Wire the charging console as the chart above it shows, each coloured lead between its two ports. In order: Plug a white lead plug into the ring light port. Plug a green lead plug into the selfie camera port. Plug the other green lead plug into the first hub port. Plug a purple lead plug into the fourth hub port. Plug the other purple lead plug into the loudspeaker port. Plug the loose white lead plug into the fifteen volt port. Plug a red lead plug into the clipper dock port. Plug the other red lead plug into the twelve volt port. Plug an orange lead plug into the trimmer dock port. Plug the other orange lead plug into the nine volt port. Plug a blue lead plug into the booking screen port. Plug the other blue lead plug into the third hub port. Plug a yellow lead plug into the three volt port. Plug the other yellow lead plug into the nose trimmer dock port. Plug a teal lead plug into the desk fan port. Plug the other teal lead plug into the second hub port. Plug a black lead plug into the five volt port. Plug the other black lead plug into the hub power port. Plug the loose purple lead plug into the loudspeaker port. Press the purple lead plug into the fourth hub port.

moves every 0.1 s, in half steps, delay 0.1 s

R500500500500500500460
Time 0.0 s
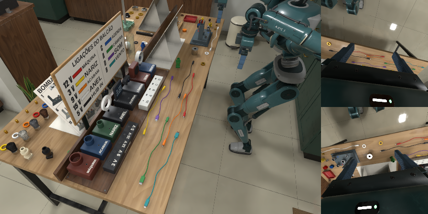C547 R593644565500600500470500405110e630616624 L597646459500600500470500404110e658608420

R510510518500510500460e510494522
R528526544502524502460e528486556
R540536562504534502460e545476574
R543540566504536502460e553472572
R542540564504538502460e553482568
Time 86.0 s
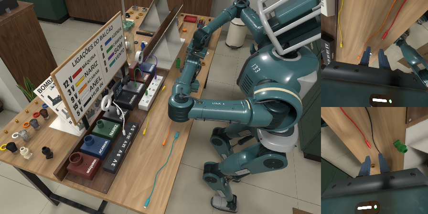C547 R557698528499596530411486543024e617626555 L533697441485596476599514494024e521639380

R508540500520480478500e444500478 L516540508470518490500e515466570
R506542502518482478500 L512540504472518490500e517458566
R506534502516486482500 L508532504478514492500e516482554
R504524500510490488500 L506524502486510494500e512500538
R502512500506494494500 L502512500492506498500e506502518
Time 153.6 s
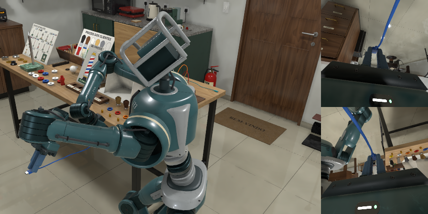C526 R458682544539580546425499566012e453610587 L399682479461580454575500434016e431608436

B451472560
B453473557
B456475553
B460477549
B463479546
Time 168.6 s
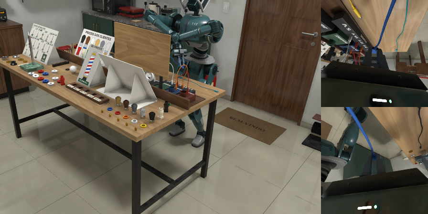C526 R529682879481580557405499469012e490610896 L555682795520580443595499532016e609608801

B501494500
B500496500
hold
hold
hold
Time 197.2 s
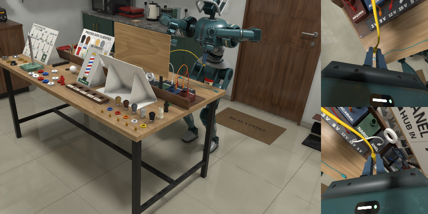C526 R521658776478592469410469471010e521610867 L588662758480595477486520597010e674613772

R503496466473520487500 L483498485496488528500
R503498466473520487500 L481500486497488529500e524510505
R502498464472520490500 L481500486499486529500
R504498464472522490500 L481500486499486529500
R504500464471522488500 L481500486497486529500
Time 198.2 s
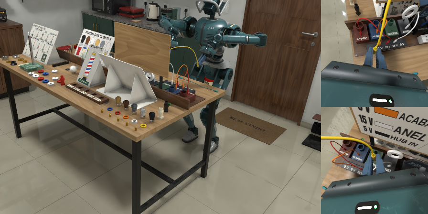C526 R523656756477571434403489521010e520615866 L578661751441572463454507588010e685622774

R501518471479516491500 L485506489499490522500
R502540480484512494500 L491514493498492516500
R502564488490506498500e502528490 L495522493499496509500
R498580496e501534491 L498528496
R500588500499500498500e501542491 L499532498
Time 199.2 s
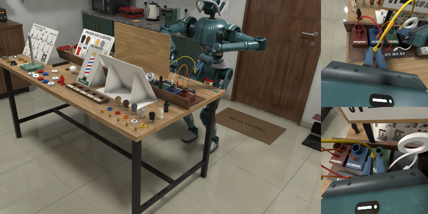C526 R523687749473561425406501534010e522633861 L574672748433561457446500584010e685629774

R500522500
R500510500
R500504500
R500502500
hold
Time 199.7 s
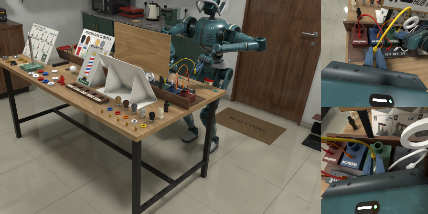C526 R523693749473561425406501535010e523637861 L574673748433561457446500584010e685629773

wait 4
L498500501
hold
hold
hold
R500508500
R502518499
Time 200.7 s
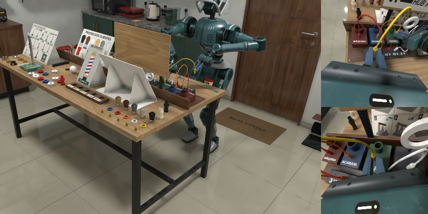C526 R523693749473561425406501535010e523637861 L574672748433561457446500584010e685629773

R502520499
R500514500
R498510501
R501512502
R501518502
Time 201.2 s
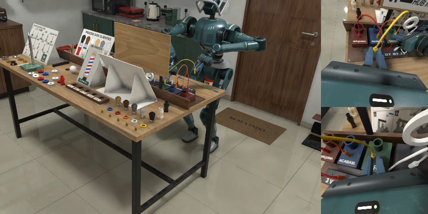C526 R524697749473560425406501534010e523640860 L574672748433561457446500584010e685629773

R501524502
R502530504
R502534504
R502528504e506502498
Re507500495 L499502498
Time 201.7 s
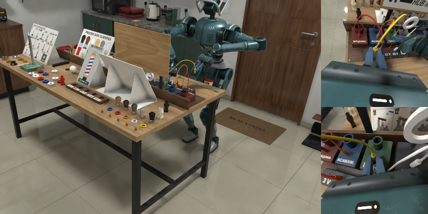C526 R524699749472559424406501535011e524642861 L574672748433560457446500584010e685629773

R501518502
R501510502
R500504500
R500498500
R500496500
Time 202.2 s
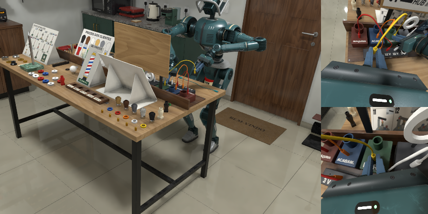C526 R524699749473560425406501534011e524640860 L574673748433561457446500584010e685629773

hold
hold
R500496500500500500515
hold
hold
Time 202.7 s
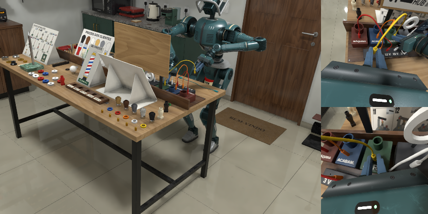C526 R524698749473561425406501534019e524640860 L574672748433561457446500584010e685629773

hold
R504488509 L499502498
R510462528 L497506499
R514438538 L491516495
R512424534 L486528488500498500500
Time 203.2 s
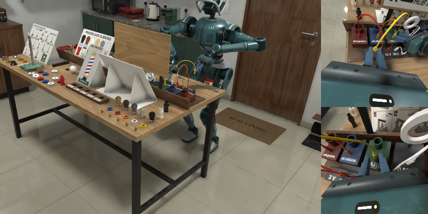C526 R525693753473561425406501535026e521637862 L574673748433561457446500584010e685629773

R511412526501502502500 L480542483
R509402522e487432521 L475552478e466512491
R514406522e491434521 L476556480498500501500e465514489
R517422525e491450521 L479554481
R523448529500498500500e490464522 L481548482
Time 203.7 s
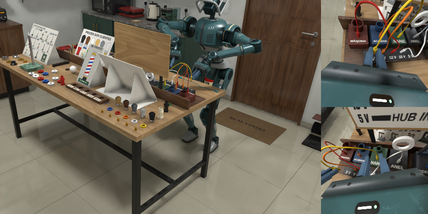C526 R528669760472560425406500535026e515621869 L568686742433560456445500584010e677632771

R528472536e490472522 L485542485
R527492534502498499500 L490534491
R521500524 L495522493
R512500512500498500500 L498510494
R505500507 L499506498
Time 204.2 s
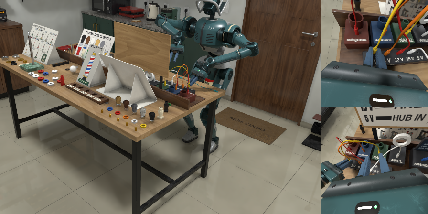C526 R535664768473561425406500534026e513615873 L565695739433560456445500584010e672637769

R503500503
hold
hold
hold
L500508500
L501516502
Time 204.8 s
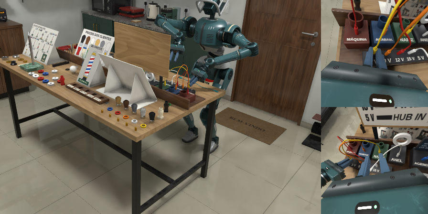C526 R535664769473561425406500533026e513615874 L565696739433560456445500584010e672637769

L501518502
L501514502
L500512500
L500512500
L503518501
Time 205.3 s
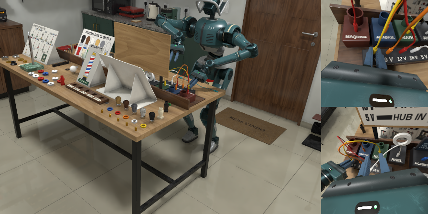C526 R535664769473561425406500533026e513615874 L565699739433560456445500584010e671639769

L503524503
L503530503
L503534503
L503530503
hold
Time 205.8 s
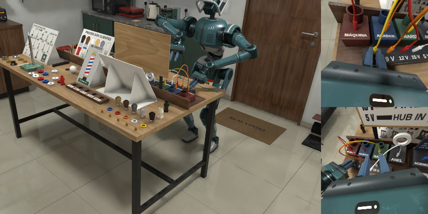C526 R535664769473560425406500533026e513615874 L565701739432558455445500584010e672642770

L503520503
L503510501
L501504502e492482497
L500498500e495486498
Le497492499
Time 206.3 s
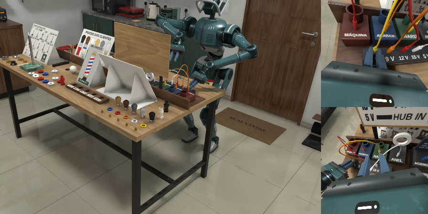C526 R535664769473561425406500533026e513615874 L565701739433559456445500584010e671641769

hold
hold
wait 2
L500496500500500500516
hold
hold
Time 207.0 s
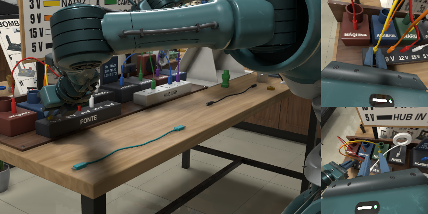C516 R459546543422561518522500597026e561497577 L434583510449560561577500564013e475522409

hold
L509490489
L526466469
R502502499 L538450453
R506504498501498498500 L542448446496502501500
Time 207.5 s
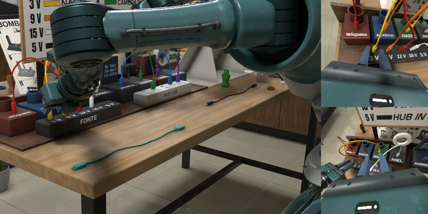C516 R459546543423561518522500597026e561497577 L436579507449560561577500564026e476520404

R512510497504494491504 L539456447489506499503
R521516492506490484500 L531468457483512499500
R530524489508486477500 L524478468477518499496
R536528487509484474500 L519486473471522500500
R538530489509482472500 L517488474468522499500e504470499
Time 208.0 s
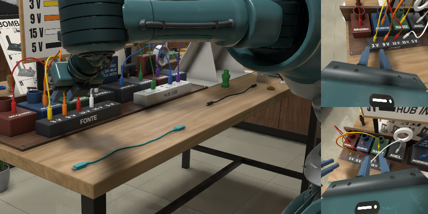C516 R464549541429568515515494599026e562495578 L446569495454567558582507557025e483514391

R540530488508482471500 L515490475468522499500
R540530488510482470500 L514488477468522499500
R538530487511482472500 L514490475468522499500
R540528486511482472500 L514490475469522501500
R544528487510482470500 L515494473469522501500
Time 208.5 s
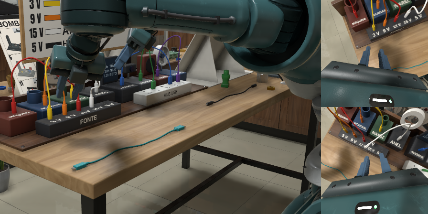C516 R474557538446583512495483598030e562494577 L450566488465583544592520535025e483508391

R546526486508482471500 L516498470468522499500
R550522487508482471500e495492491 L516504468468522499500
R552520487511482472500 L516510468469522501500
R552518485511482472500 L515512466469522501500
R552516485509482472500 L515512466468522499500
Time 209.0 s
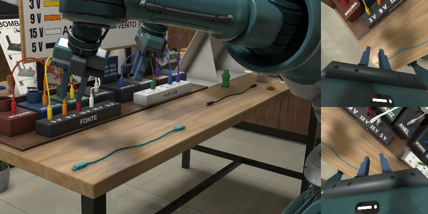C516 R488564535468594513473478594030e561492575 L454566480472593525596526508025e483505393

R552516485508482471500 L515512466468522499500
R552516485510482470500 L517510466468522499500
R552516485511482472500 L517510464470522498500e496484516
R552516487511484472500 L515510466471522500500e496486514
R552516487510484470500 L515510466469522501500
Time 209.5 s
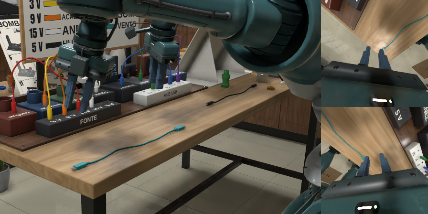C516 R502569531491598518452480585030e558492571 L459569471476597503595524480025e481502396

R549518488510482470500 L514514469468522499500
R541524490509482472500 L511518472468522499500
R532532495509482472500 L508528477469522501500
R522538498511482472500 L505538482469520501500
R516542499511482472500 L500542487469520501500e481512541
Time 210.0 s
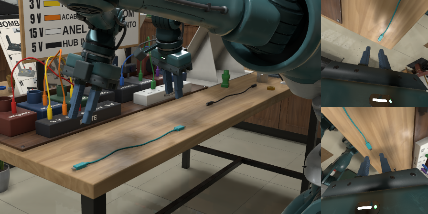C516 R514575528513595528434488574030e553495566 L462573463475595480588514455025e479501402

R513544500509484472500 L501542489471520500500e481522543
R511536501506486477500 L502534491477518499500
R506522500504490486500 L500524494483512499500
R504512501504494493500 L501514498490506501500
R502506499503498495500 L502508499496504501500
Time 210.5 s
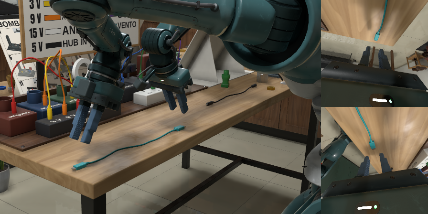C516 R517584528529588537423498564030e546503558 L462583460470588462579501439025e475504412

hold
hold
R500500500
hold
hold
R500518500507500494500 L500520500493500504500
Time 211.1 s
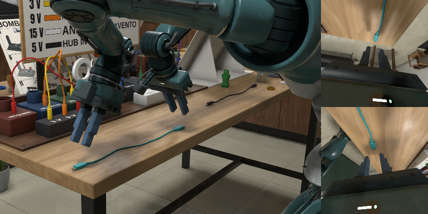C516 R518585528531587539422499563030e546504557 L462584460469587461578500438025e474504413

R501538502514500490500 L500540500486500510500
R499542502514500490500 L499546498486500510500
R498536501510500493500 L499538498490500509500
R499530498 L500530500493500506500
R500524500501498498500 L500522500e498518513
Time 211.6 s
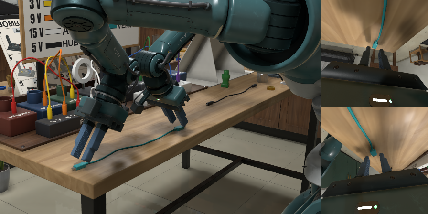C516 R518594528537580547422499563030e542511551 L462593460463580453578500438025e472509422

R499516502 L500516500e499524498
R500512500 L500510500500500500500e500522492
L500506500e500510500
hold
R499504498500500500500
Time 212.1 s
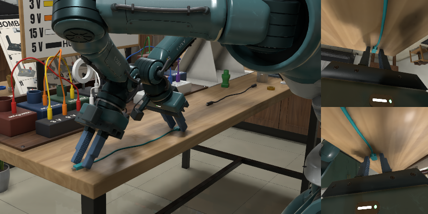C516 R517597529537580547422499563030e542514549 L462596460463579452578499438025e472513423

hold
R499504498500500500470 L500502500500500500475
hold
hold
hold
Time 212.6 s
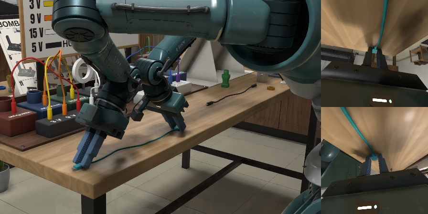C516 R517597528538580548422499563017e541514548 L462596460462579452578500438013e472513423

hold
hold
R501486502 L499484498
R500454500 L499452498
R500424500 L500422500
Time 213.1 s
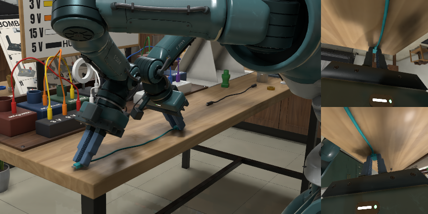C516 R517594529537580547422499563016e541513549 L462594460463579452578499438012e472512423

R500412500 L501412502
R501408502 L501410502
R502408501 L498408501
R502420499 L498420501
R500442500 L500442500
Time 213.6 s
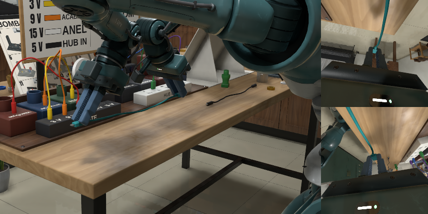C516 R518571528537580547422499563016e545499553 L462570460462580453578500438012e474502416

R500466500 L500466500
hold
R500498500
hold
hold
B500499500
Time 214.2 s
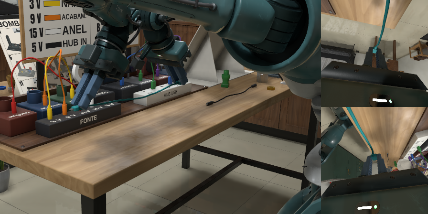C516 R518564528537580547422499563016e546494553 L462564460463579452578499438012e475499414

B500496500
B500493500
B500489500
B500485500
B500481500
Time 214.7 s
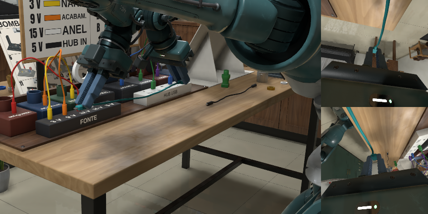C516 R520564531537580547422499563016e548495555 L464564463463579452578499438012e477499417

B500478500
B500475500
B500472500
B500470500
B500468500
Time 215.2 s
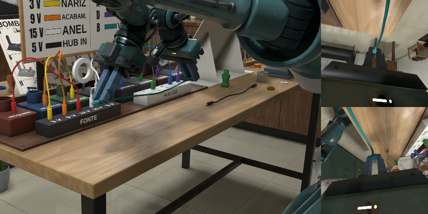C516 R527564542537580547422499563016e555495565 L472564474463579452578499438012e484499427

B500465500
B500464501
B500463501
B500462500
B500461500
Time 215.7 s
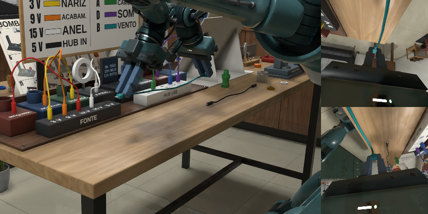C516 R538564558537580547422499563016e566495581 L483564489463579452578500438012e495499442

B500461500
B500462500
B500463500
B500464500
B500465500
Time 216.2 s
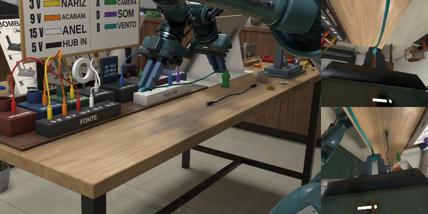C516 R550564575537580547422499563016e578495598 L495564506463579452578499438012e507499459

B500467500
B501470501
B501472501
B500475500
B499478500
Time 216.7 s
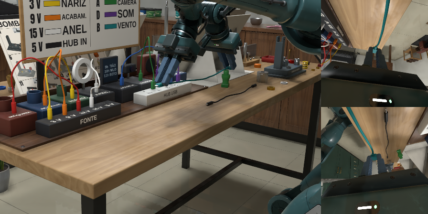C516 R560565589537580547422499562016e587495612 L505564520463579452579499438012e517499473

B500481500
B500485500
B500489500
B500492500
hold
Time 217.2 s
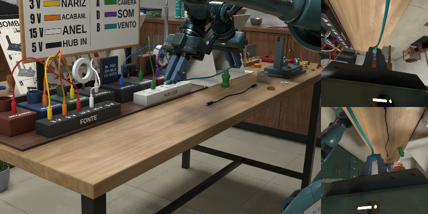C516 R565564595537580547422499562016e593495620 L510564527463579452579499438012e523499481

hold
hold
hold
hold
R502498520497506511500e517480522 L503498532513490502500
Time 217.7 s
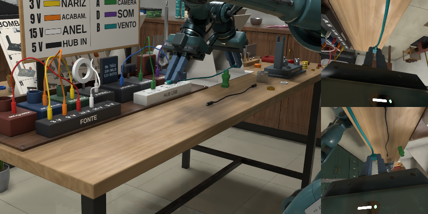C516 R565564596537580547422499562016e594495621 L510564527463579452579499438012e523499482

R503496539492514523500e533468549 L504496563524482503500
R503496547489516528500 L506494577528478504500
R503496545491516528500 L507496575530478504500
R502494543491516528500 L505496574532480503500
R503494545491516526500 L505494574530480504500
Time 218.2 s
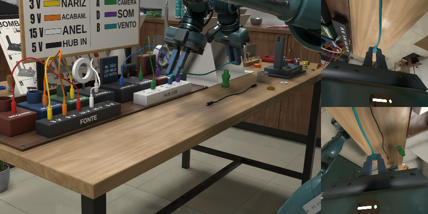C516 R566564606524589538432488572016e602489632 L511563544467588465588515454012e522499489

R503494547491516526500 L505496576530478504500
R503494545491516528500 L505498576531478506500
R503496545491516528500 L505496576531480506500
R501496546491516528500 L505496576530480504500
R499496546491514528500 L504496576530478504500
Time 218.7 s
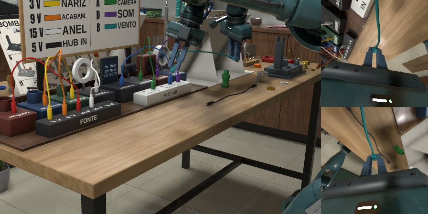C516 R566562618505596527448479583016e617486648 L513562565468594484594528479012e521500498

R499496546493514525500 L504494578528478504500e502498537
R501496546493516525500 L505492580530480504500
R500496544491516528500 L505494580531480506500
R500496544491516528500e565506531 L502496579531478506500
R499494546491516528500 L503494580530478504500
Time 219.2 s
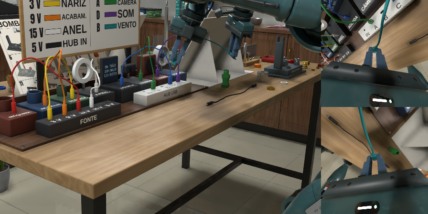C516 R566561631484597520466475591016e633488659 L514560586466594504594534507012e521501509

R499494546491516528500 L503496580530480504500
R500496544491516528500 L503498580531480506500
R500496544491516528500 L505498580531478506500
R498494544491516528500 L505500580530478504500
R496494545491516528500 L503502580528480504500
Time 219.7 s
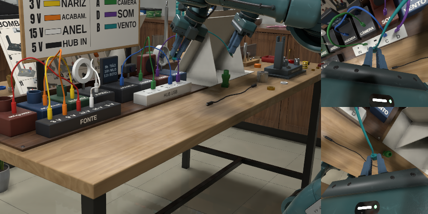C516 R566560643463591516487477596016e651492666 L515559608459589522588532535012e523504521

R497494547491516528500 L503502580528480504500
R497494547491516528500 L503500582531478506500
R496492545493514527500 L501500583531478506500
R496492545493514527500 L501500581531480506500e528512554
R496494545491516528500 L502500579530480504500
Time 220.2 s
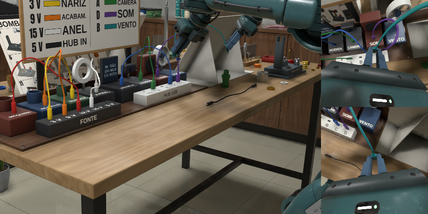C516 R565558655443580516506484599016e666500669 L515560630450579536577522560012e529509536

R496492545491516528500e539518499 L503500580531478506500
R496490545491516528500 L501500581531478506500
R498490544491516526500 L500504577528480504500
R498492542492514523500 L500510571526482505500
R497494532495510518500 L501528554520486505500
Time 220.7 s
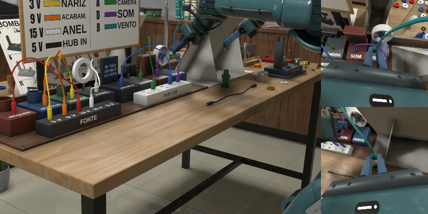C516 R564555667427566520523496597016e676506669 L515561652439566544563506578012e540514552

R497496520497506511500 L500546535513492502500
R498498509500504506500 L499554519507496502500
L500554506
R500500500500500500500 L501540502
L500524500
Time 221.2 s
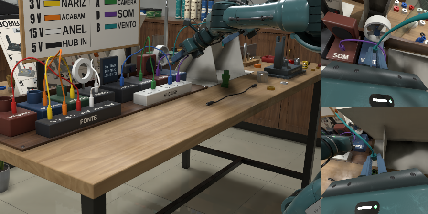C516 R563555671423560522528500596016e679508668 L515573659435561546558500581012e549524560

L499512498
L499506498
hold
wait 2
L499510498
L497518497
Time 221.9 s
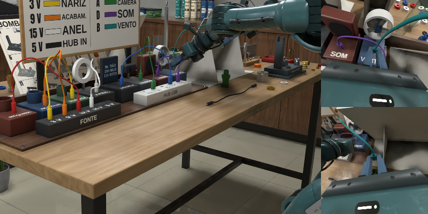C516 R563555671423560522527500596016e679508668 L515575658435561546558500581012e550526560

L498518499
L498514499
L502512499
L500514500
L502518499
